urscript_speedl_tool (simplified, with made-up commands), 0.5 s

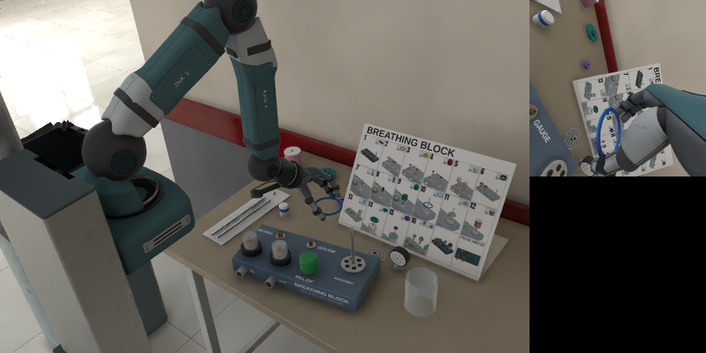R 63 802 1083, 49 85 -18, 42 -5 91, 72, tips 16 4 125, 21 91 125, 4 90 125. Base. Camera 996, -6 54 84, 99 12 0

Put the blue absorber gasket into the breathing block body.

speedl(in_tool([-0.100, -0.076, 0.073, 0.17, -0.01, 0.27]), a=5)
rq_move(66)
set_thumb([0.000, 0.000, 0.000])
set_index([0.000, 0.000, 0.000])
set_middle([0.000, 0.000, 0.000])
set_base([0.000, 0.000, 0.000])
